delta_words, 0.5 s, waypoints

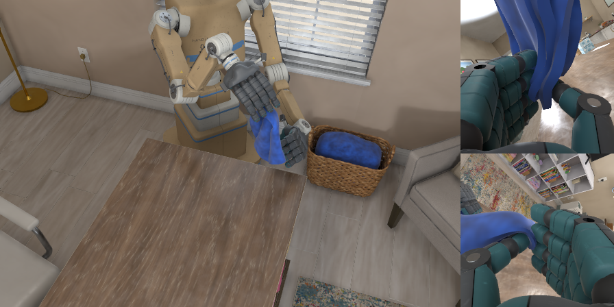R 117 992 1130, 58 53 -62, 1 -77 -64, 0, tips 0 -25 177, 43 2 183, 14 2 183, -14 2 183, -43 1 183. L 203 1236 1143, -39 -34 -86, -82 55 15, 5, tips 0 22 181, 43 -9 185, 14 -9 185, -14 -9 185, -43 -9 185. Camera 2145, 0 73 68, 100 0 0

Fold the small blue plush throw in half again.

R right 0 close 1t500517494i500491496m500491496r500491496l500492496 L left 1 down 1 close 5t500472487i500512495m500512495r500512495l500512495
